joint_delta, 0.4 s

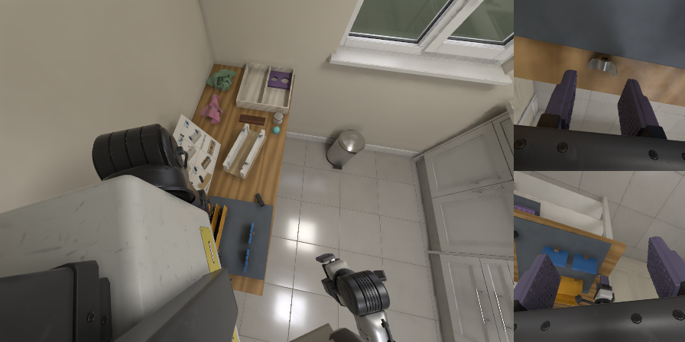R joints 49 39 -77 126 57 -96 81, 357 -130 1190, 0 0 -100, 0 -100 0, 94. L joints -6 5 -94 82 -7 -77 -22, -34 -71 894, 0 0 -100, 89 -46 0, 46. Torso joints 764. Base. Head 70 69. Camera 179 53 1807, 12 34 -93, 94 -34 0

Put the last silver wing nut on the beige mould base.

L498482507429503553508500 B500500500
